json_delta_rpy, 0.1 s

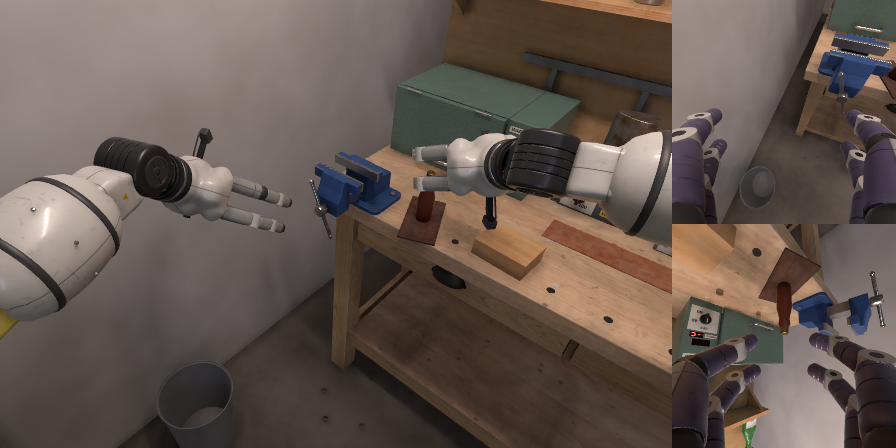R 961 -153 213, 85 0 -53, 0 100 0, 85, tips 29 -55 234, 29 55 234, -29 55 235, -29 -55 235. L 1025 322 112, 63 -37 -68, -50 -86 0, 202, tips 30 116 235, 29 -117 235, -29 -117 235, -29 117 235. Camera 181 233 708, 77 -14 -62, -15 -99 3

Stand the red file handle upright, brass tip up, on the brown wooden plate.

{"done": true}
